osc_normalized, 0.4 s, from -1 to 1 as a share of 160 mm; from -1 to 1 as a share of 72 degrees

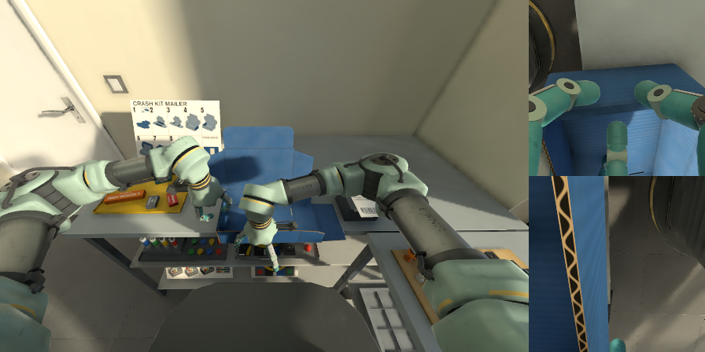R 385 9 859, 6 -2 -100, -87 49 -6, 142, tips 0 -83 146, 71 41 147, -71 41 147. L 458 157 950, 18 -4 -98, 85 50 13, 33, tips 0 24 147, 21 -12 147, -22 -12 147. Base. Head 0 42. Camera 106 1 1410, 74 0 -67, 0 -100 0

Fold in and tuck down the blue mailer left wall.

[0.000, 0.000, 0.000, 0.000, 0.000, 0.000, -0.88, 0.000, 0.000, 0.000, 0.000, 0.000, 0.000, 0.000, 0.000, 0.000, -0.002, 0.022, -0.106, -0.003, 0.000, -0.001, 0.52, 0.000, 0.000, 0.000, 0.000, 0.000, 0.000, 0.006, 0.001, -0.004, 0.000, 0.000, 0.000, 0.000, 0.000]
